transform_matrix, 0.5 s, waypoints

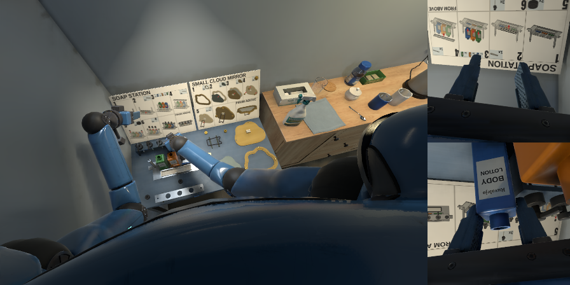R 586 114 99, 60 31 -74, -46 89 0, 46. L 622 231 325, 66 -21 -72, 29 96 0, 48. Base. Camera 91 -15 951, 44 -11 -89, -24 -97 0
right matrix: -0.657 -0.457 0.600 0.586 -0.338 0.890 0.307 0.114 -0.674 -0.001 -0.739 0.099; gripper: 0.046
left matrix: -0.694 0.294 0.658 0.622 0.210 0.956 -0.206 0.231 -0.689 -0.005 -0.725 0.325; gripper: 0.048
base: 0.000 0.000 0.000

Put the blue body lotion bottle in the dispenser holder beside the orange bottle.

right matrix: -0.682 -0.394 0.617 0.582 -0.300 0.919 0.255 0.108 -0.667 -0.011 -0.745 0.110; gripper: 0.033
left matrix: -0.694 0.294 0.658 0.623 0.210 0.956 -0.205 0.231 -0.689 -0.005 -0.725 0.325
